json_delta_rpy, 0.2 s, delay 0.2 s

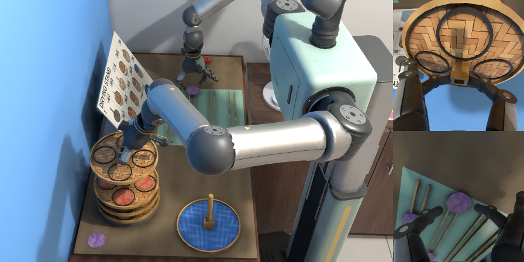R 291 -539 43, 0 0 -100, -94 -35 0, 57, tips 0 -38 135, 23 102 129, 0 36 137, -23 101 131. L 586 -22 256, 43 -25 -87, 31 94 -12, 25, tips 0 24 129, 23 -87 142, 0 -19 130, -23 -85 142. Camera 559 983 1332, -13 -69 -71, -99 16 2

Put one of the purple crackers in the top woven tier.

{"left": {"position": {"x": -0.3, "y": 0.4, "z": -5.1}, "grip": 0.08}}
